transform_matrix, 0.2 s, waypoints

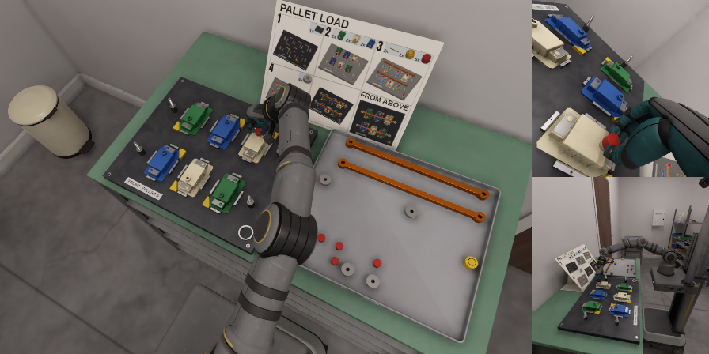R 593 248 76, 0 0 -100, 20 98 0, 12, tips 13 27 104, 21 52 105, 5 51 105. Base. Camera 158 -67 869, 36 26 -90, 47 -88 -7
matrix: -0.981 0.196 -0.001 0.593 0.196 0.981 0.001 0.248 0.001 0.000 -1.000 0.076; gripper: 0.012; thumb: 0.013 0.027 0.104; index: 0.021 0.052 0.105; middle: 0.005 0.051 0.105
base: 0.000 0.000 0.000

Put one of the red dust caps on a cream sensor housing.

matrix: -0.981 0.196 -0.001 0.593 0.196 0.981 0.000 0.246 0.001 0.000 -1.000 0.071; gripper: 0.000; thumb: 0.015 0.035 0.102; index: 0.018 0.046 0.103; middle: 0.006 0.049 0.104
